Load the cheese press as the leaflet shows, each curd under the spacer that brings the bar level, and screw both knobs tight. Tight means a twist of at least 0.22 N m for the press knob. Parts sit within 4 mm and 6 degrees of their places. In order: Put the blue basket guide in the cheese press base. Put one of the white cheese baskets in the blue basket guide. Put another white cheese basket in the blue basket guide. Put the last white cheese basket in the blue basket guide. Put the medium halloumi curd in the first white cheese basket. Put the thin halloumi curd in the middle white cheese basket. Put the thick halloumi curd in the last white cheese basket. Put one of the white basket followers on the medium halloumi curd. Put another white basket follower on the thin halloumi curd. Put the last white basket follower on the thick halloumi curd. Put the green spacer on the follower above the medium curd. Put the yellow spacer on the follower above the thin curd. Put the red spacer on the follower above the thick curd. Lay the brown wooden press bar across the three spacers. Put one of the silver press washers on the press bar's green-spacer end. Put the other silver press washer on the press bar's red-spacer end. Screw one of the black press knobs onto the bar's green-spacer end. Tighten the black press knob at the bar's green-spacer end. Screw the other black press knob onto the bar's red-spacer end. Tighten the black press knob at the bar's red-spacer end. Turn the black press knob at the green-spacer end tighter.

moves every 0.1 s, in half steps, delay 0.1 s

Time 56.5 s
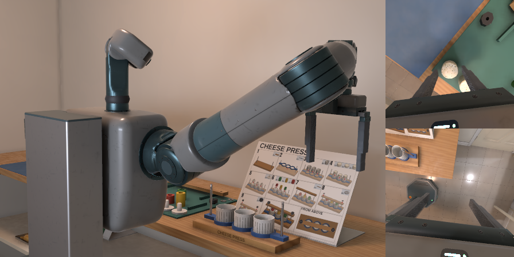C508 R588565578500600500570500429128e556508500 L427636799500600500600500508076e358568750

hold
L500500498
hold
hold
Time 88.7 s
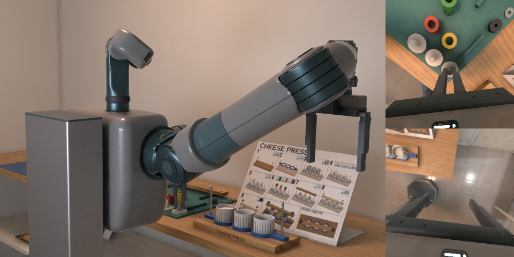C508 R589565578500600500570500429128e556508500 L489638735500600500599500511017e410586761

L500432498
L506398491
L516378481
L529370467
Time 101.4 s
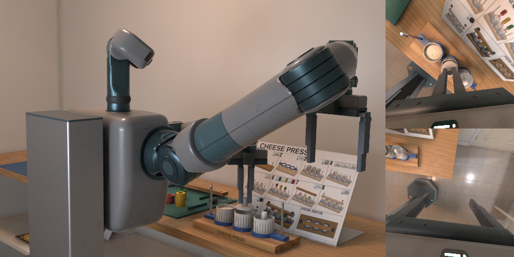C508 R589565578500600500570500429128e556508500 L544618680500600500599500512017e484572736

L496546499
L496544499
L496536499
hold
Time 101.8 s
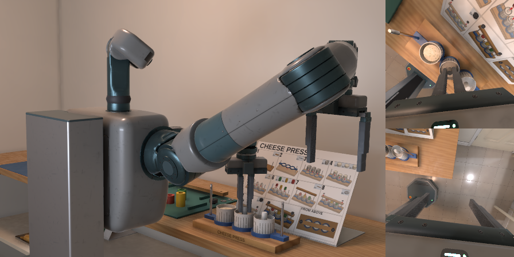C508 R589565578500600500570500429128e556508500 L544626680500600500599500512017e483576736

hold
hold
hold
L498500502500500500515
L498500502500500500509
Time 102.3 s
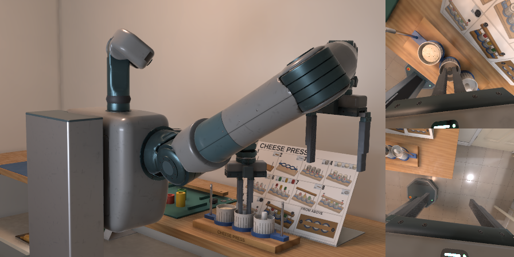C508 R589565578500600500570500429128e556508500 L544628680500600500599500512017e483578736

hold
L498498500
L498486500
L496466499
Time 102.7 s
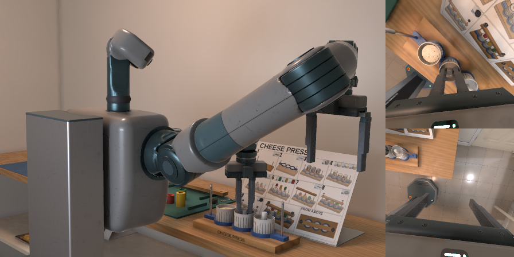C508 R589565578500600500570500429128e556508500 L544628680500600500599500512026e483578736

L493436503
L483408511
L468394526500500500505
L448396547
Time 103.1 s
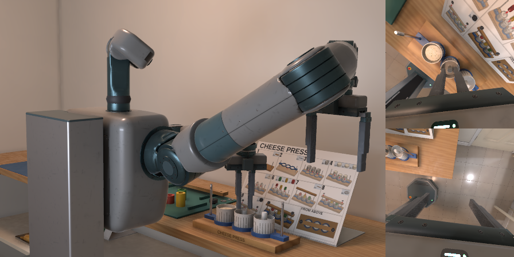C508 R589565578500600500570500429128e556508500 L543620680500600500599500512026e483573737

L430410565500500500505
L415430579
L405452587500500500503
L400472592
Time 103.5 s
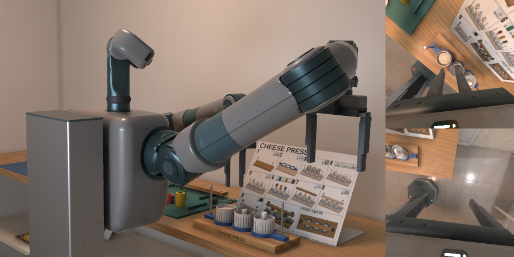C508 R589565578500600500570500429128e556508500 L534604690501600500599499512033e475565744

L397486595
L397500595
L397508595500500502504
L397516595
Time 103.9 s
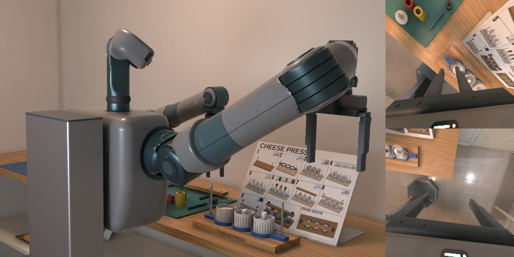C508 R589565578500600500570500429128e556508500 L518601705501600500599499512036e456564755

L397520595
L397524593
L399530594
L400534592
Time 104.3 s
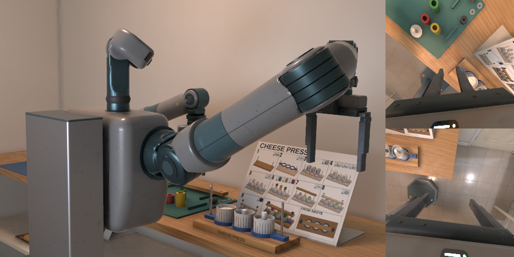C508 R589565578500600500570500429128e556508499 L502604721501600500599499512040e434567762

L400536592
L400540592
L402542590
L402546590
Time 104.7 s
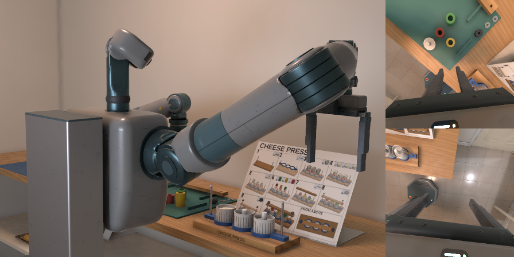C508 R589565578500600500570500429128e556508499 L486610736501600499599500512040e411571764

L407548585
L415552579
L430554563
L452552543
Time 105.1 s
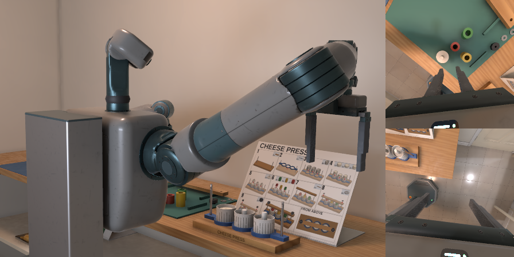C508 R589565578500600500570500429128e556508500 L472618751500600499599500512040e390573762

L472544525
L488530510
L495516503
hold
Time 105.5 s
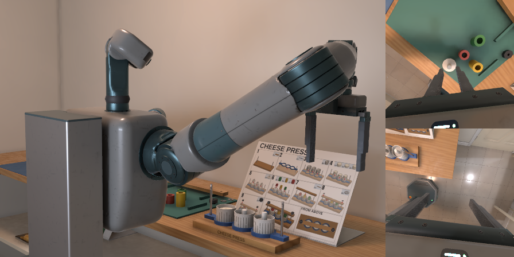C508 R589565578500600500570500429128e556508500 L466626757500600499599500512040e382575759

L498502498
hold
hold
hold
L498510500
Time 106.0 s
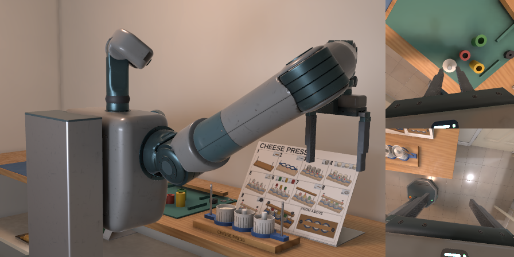C508 R589565578500600500570500429128e556508500 L465627757500600500599500512040e382575759

L498534500
L496552499
L496558499
L498548498
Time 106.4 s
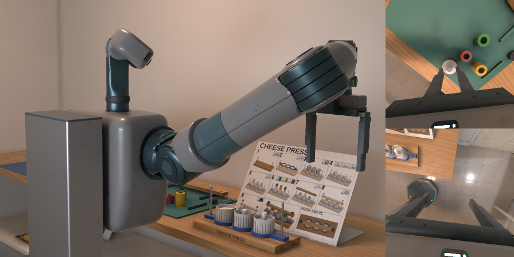C508 R589565578500600500570500429128e556508500 L465633757500600500599500512040e381577759

L498530498
L498514498500500498470
hold
hold
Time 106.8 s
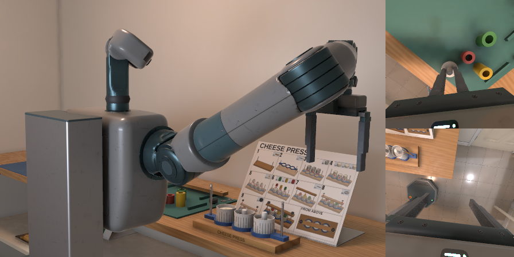C508 R589565578500600500570500429128e556508500 L465638757500600500599500512017e381579758

hold
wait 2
L500488500
L500468498
L510442490
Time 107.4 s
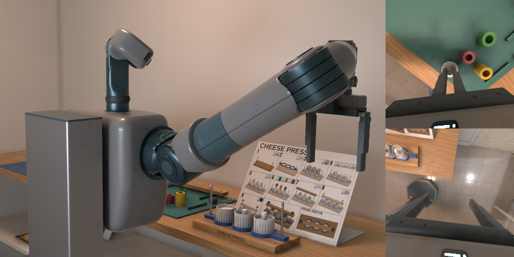C508 R589565578500600500570500429128e556508500 L465637757501600500599499512017e380579758

L529424469
L551416449
L568416434
L577418424
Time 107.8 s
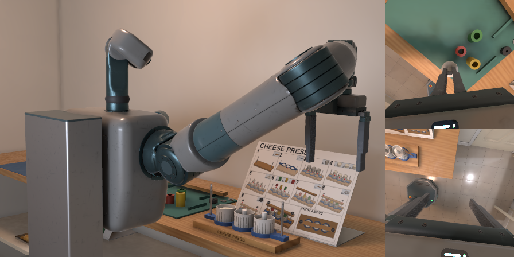C508 R588565578500600500570500429128e556508500 L470626752501600500599499512017e386577760

L580420418
L582422419
L584426417
L584428417
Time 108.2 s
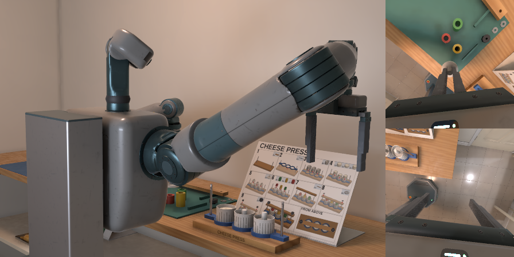C508 R589565578500600500570500429128e556508500 L484613739501600500599499512017e405574764

L585432415
L587434414
L589438412
L590444410
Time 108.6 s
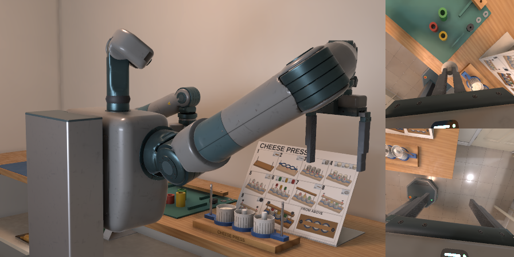C508 R589565578500600500570500429128e556508500 L498602725500600500599500512017e427569763

L592452410
L592466407
L595482405
L592508408
